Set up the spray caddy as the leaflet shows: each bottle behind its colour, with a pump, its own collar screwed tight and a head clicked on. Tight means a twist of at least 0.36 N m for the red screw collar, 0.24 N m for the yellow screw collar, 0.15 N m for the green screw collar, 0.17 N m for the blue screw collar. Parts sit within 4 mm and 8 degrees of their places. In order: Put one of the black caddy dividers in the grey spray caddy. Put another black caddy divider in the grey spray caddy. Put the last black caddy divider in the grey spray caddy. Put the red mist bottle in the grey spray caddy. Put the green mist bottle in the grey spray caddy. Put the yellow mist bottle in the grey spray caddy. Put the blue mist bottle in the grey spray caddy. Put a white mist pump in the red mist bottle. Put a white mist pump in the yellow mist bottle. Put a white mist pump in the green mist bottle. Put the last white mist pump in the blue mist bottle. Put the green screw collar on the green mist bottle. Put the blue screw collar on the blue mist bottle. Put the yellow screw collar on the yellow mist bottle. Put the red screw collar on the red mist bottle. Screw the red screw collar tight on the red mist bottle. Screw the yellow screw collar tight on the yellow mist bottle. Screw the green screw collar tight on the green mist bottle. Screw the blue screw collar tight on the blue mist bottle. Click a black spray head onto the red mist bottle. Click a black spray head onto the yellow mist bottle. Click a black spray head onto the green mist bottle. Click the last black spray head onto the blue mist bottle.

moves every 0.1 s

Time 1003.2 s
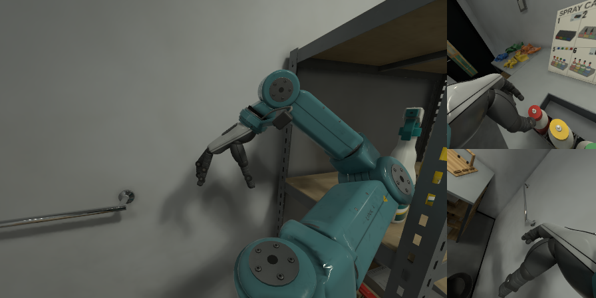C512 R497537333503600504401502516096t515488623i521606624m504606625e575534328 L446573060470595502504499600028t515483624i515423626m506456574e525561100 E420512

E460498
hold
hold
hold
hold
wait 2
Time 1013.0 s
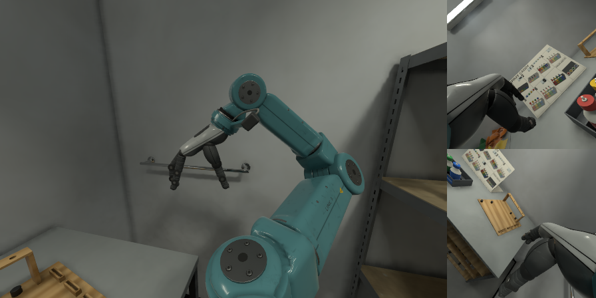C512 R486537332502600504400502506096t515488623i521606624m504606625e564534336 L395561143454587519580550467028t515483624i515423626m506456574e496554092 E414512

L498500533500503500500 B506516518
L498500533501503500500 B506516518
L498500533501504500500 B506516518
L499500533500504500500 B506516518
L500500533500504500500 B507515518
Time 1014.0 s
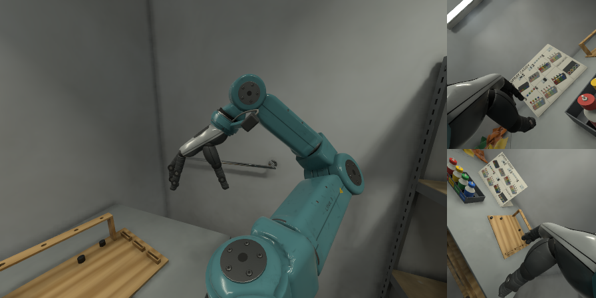C512 R486538332502600504400502506096t515488623i521606624m504606625e564534336 L394561179457587525576550457028t515483624i515423626m506456574e474545097 E414512

L502500531500504501500e478491510 B506515517
L502500530500504500500e479491511 B505514516
L502500528500503500500e479490512 B505514516
L503499528500503500500 B505514516
L503500528500503500500 B505513516
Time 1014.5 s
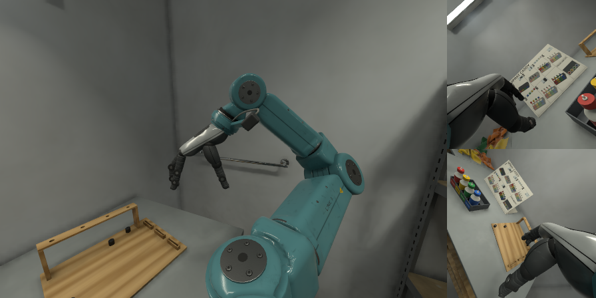C512 R486537332502600504400502506096t515488623i521606624m504606625e564534335 L395561195458587527572550452028t515483624i515423626m506456574e462539103 E414512

L503500527501503500500 B505513515
L504500527500503500500 B505513514
L504500525500503500500 B505512514
L504500524500503500500 B505512514
L504500524500503500500e485492514 B505511514
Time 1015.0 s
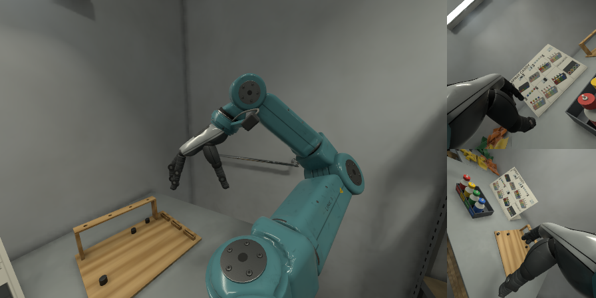C512 R486537332502600504400502506096t515488623i521606624m504606625e565534336 L398561211460587530569550448028t515483624i515423626m506456574e452536112 E414512

L504500523500503500500 B504511513
L504500522500503500500 B504511512
L504500520 B504510511
L504500519501502500500 B504509511
L504500519500502500500 B504509511
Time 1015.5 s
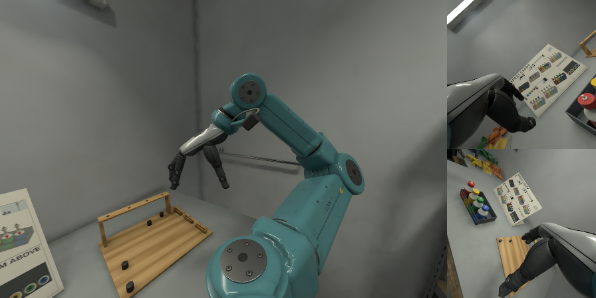C512 R486537332502600504400502506096t515488623i521606624m504606625e565534336 L400561222462587532567550445028t515483624i515423626m506456574e444534120 E414512

L504500518500502500500 B503509510
L504500516500502500500 B503508509
L504500515500502500500e493494512 B503508509
L503500515500502500500 B503507509
L503500513 B503506508
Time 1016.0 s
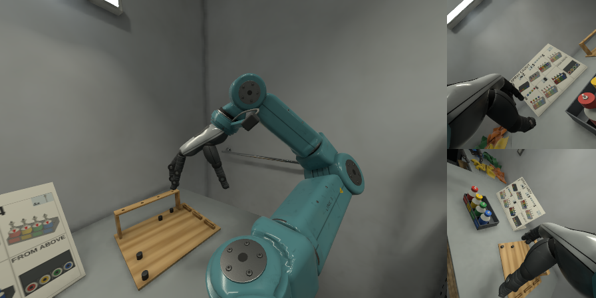C512 R486537332502600504400502506096t515488623i521606624m504606625e565534336 L402561231463587533565550443028t515483624i515423626m506456574e440532127 E414512

L503500512500501500500 B502506507
L503500511500502501500 B502506506
L503500509 B502505505
L502500509500501500500 B502504505
L502500508 B501503504
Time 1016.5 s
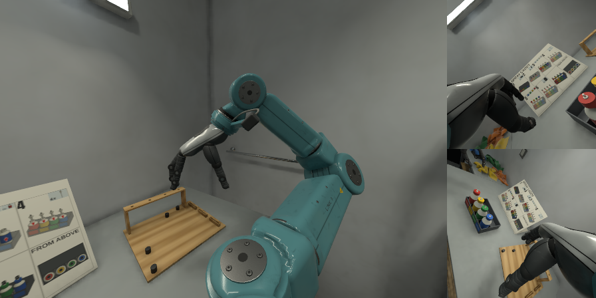C512 R486537332502600504400502506096t515488623i521606624m504606625e564534336 L403561236463587534564550441028t515483624i515423626m506456574e437531131 E414512

L502499506500501500500 B501503503
L502499504 B501503503
L500500503
L500501502 B501501501
L501500502
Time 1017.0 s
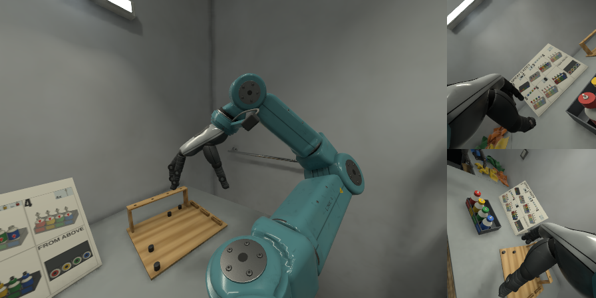C512 R486537332502600504400502506096t515488623i521606624m504606625e564534335 L404561238463587534563550441028t515483624i515423626m506456574e436531133 E414512

hold
hold
hold
hold
R500498500 L500501500
R501496500e499498504 Le500499500
